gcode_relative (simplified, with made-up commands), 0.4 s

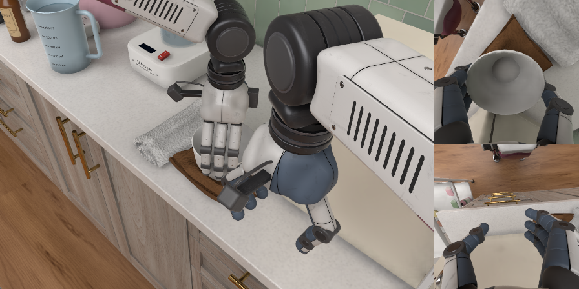R 505 -119 1051, 0 6 -100, -1 100 6, 64, tips 0 -42 145, 23 40 146, 0 40 146, -23 40 146. L 644 96 929, -1 0 -100, 82 58 -1, 111, tips 0 65 146, 23 -58 147, 0 -64 145, -23 -59 147. Camera 247 -270 1460, 51 50 -70, 70 -72 0

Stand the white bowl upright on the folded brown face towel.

T1 G91 G1 X0.0 Y0.0 Z0.0 A0.0 B0.0 C0.0 S64.5
T2 G91 G1 X0.0 Y-0.1 Z-2.6 A0.0 B0.0 C0.0 S97.4
T2 M100 (thumb) 0.0 5.1 -1.2
T2 M100 (middle) 0.0 -5.4 -0.3
T2 M100 (ring) 0.0 -3.2 -0.4
